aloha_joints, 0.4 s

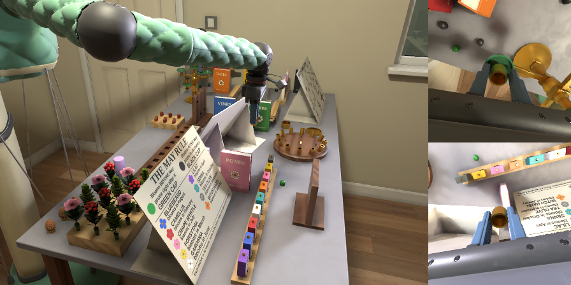R joints 72 70 -87 94 -98 76 -115, 748 -572 297, 0 0 -100, -65 -76 0, 27. L joints 51 28 -32 46 41 -88 149, 979 497 168, -1 0 -100, -51 -86 1, 35. Torso joints 936. Base. Camera 208 -1458 750, 36 81 -47, 92 -40 0
[0.894, 0.486, -0.551, 0.795, 0.723, -1.543, 2.609, 0.31, 1.248, 1.221, -1.517, 1.638, -1.706, 1.320, -2.006, 0.24, 0.936, 0.000, 0.000, 0.000]

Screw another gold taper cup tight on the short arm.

[0.892, 0.480, -0.538, 0.792, 0.709, -1.546, 2.758, 0.31, 1.248, 1.221, -1.517, 1.638, -1.706, 1.319, -2.005, 0.15, 0.936, 0.000, 0.000, 0.000]
